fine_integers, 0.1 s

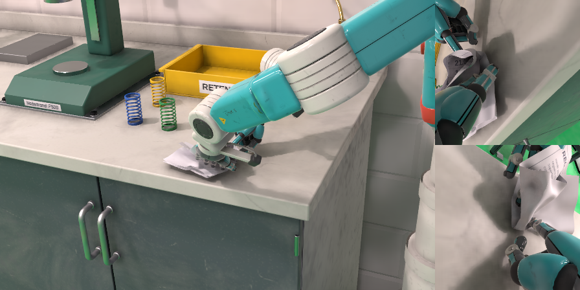R 342 71 847, -8 -8 -99, 69 72 -12, 0, tips 20 55 58, 17 97 61, 3 27 42, -7 24 39, -14 25 36. L 364 211 853, 21 22 -95, -26 95 17, 19, tips 36 -69 49, 18 -94 65, 1 -101 68, -11 -95 65, -26 -82 55. Camera 6 912 1324, 39 -80 -45, -91 -42 -4
34234,7089,84692,-11509,-28672,1662,0,1985,5504,5769,1676,9693,6120,332,2654,4208,-680,2446,3860,-1429,2475,3606,36389,21112,85323,-3473,28691,2906,1888,3645,-6855,4934,1821,-9378,6452,68,-10086,6753,-1144,-9532,6467,-2640,-8191,5546

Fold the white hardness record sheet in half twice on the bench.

34245,7067,84365,-11487,-28607,1950,0,1986,5495,5783,1719,9224,6686,332,2681,4174,-609,2423,3919,-1359,2398,3644,36397,21350,84773,-3426,28755,3356,444,3680,-6836,4883,2420,-8849,6943,168,-9087,7653,-1136,-9566,6427,-2674,-8170,5605
